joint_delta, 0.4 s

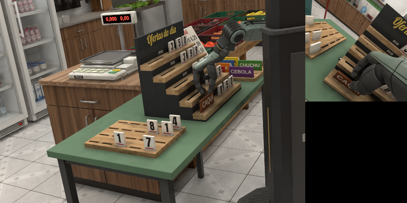R joints -111 -23 120 -30 -75 57, 52 322 889, -1 1 -100, 55 83 0, 11, tips 20 41 149, 31 71 150, 9 71 150, -13 48 79. Torso joints 787. Base. Camera -1482 641 1391, 95 -6 -32, -10 -99 -13

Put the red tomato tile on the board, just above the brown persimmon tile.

R497501506498489503504t500497500i500504500m499503500r500500500
